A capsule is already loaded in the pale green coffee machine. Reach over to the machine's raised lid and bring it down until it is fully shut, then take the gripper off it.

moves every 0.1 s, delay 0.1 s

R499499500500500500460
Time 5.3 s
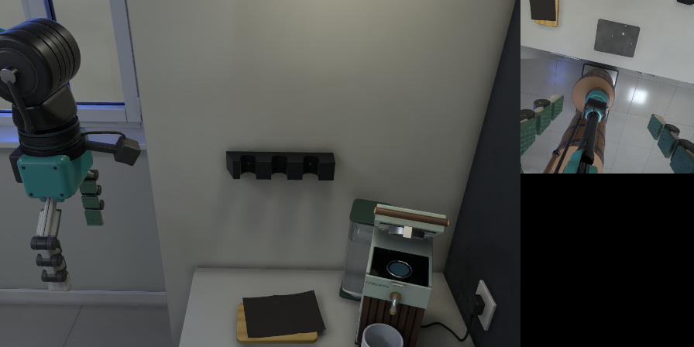C531 R440606366500600500498500400116

R504500504500500499460
R512502510500501497460
R522503517499502495500
R529504522499502493500
R535506526499502491460
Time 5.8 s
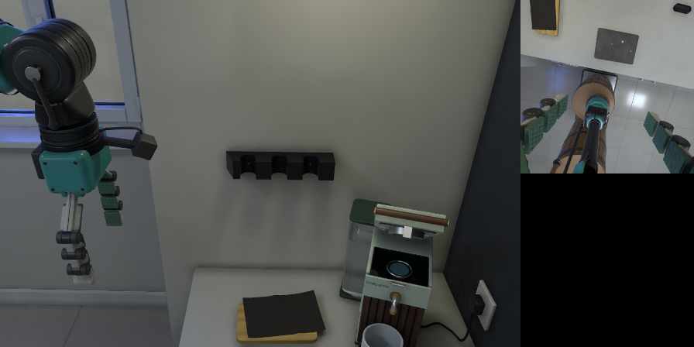C531 R447607371505600499496499400102

R539507529499502490460
R542507531499502490460
R543507531499502490460
R543507531499503489460
R542507531499503489463
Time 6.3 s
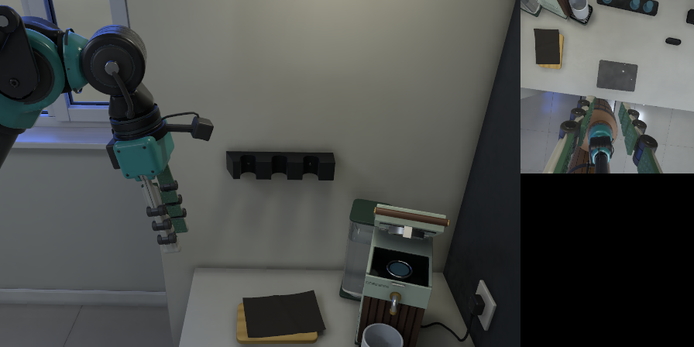C531 R469611387522598495492496400030

R542507531500502489500
R543507530500502489500
R543507530499503490500
R543508531499503490500
R542508531499502489500
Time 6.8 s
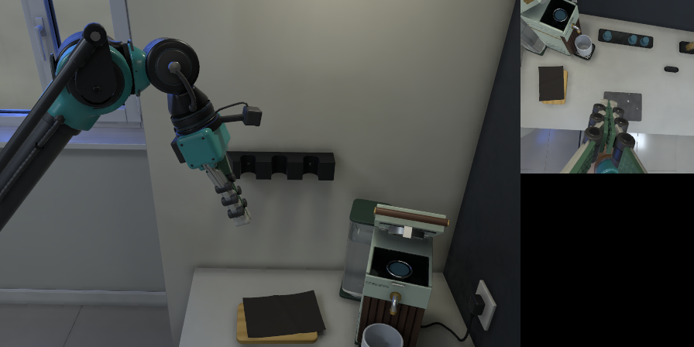C531 R492616404538592491485496401000

R542507530499502489500
R543507530499502489500
R543508530499503490500
R542508530499503490500
R542508530498502489500
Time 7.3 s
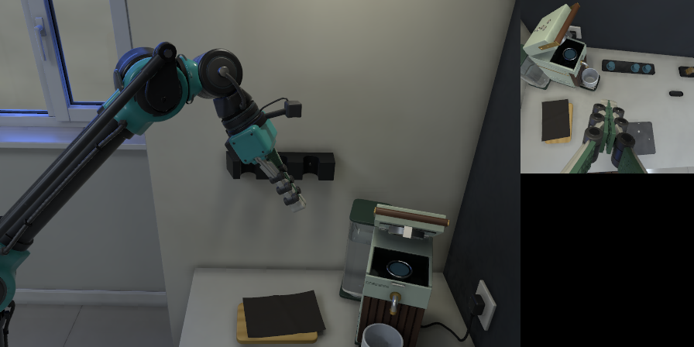C531 R515621420554583486480497402000

R542508530498502489500
R542508529499502490500
R542508529499502490500
R541508529499503489500
R541508530499503489500
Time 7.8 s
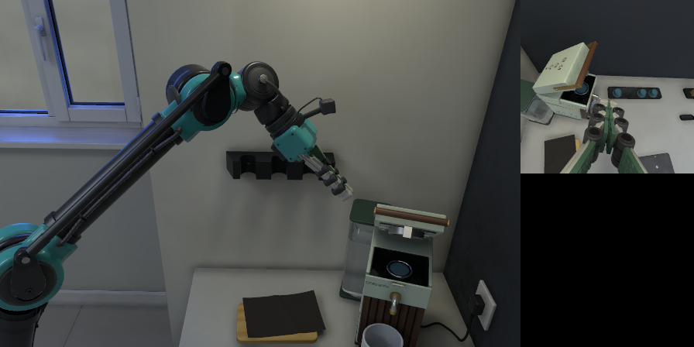C531 R539626437568571481475498403000

R541509530498502490500
R538509527498502491500
R534508524499502491500
R528506519500501493500
R521505515500500497500
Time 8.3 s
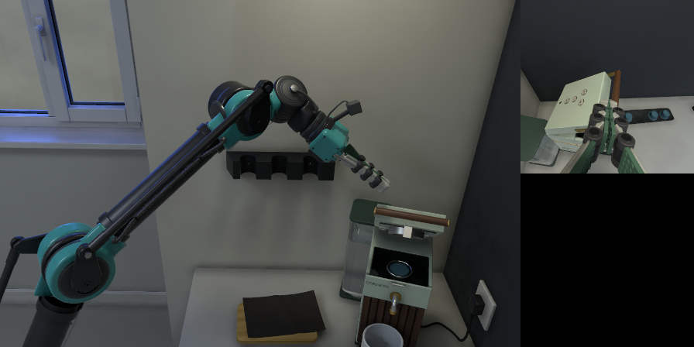C531 R559632452577558476470500405000

R515504511
R510503507
R505500503
hold
R499498499
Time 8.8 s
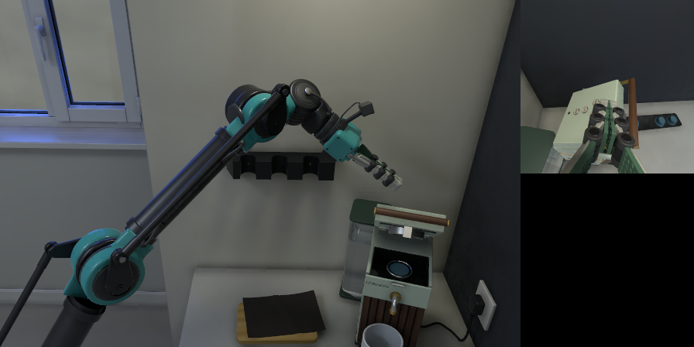C531 R566634457578557476470500405000

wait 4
R498497498
R498496498
hold
hold
R498505499
